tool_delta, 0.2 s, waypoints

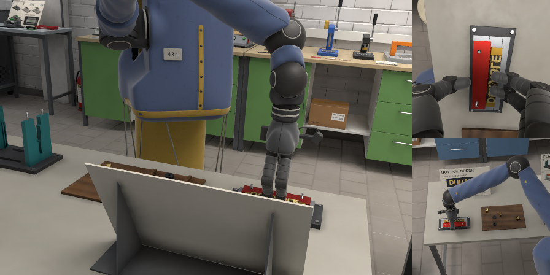R 186 437 847, 1 100 -1, -32 0 -95, 37, tips 0 -32 159, 15 28 161, -15 28 161. Base. Camera 1358, 2 35 94, 100 -4 0

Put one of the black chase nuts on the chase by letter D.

R500500500500500500504t500499499i500503499m500503500 B500500500
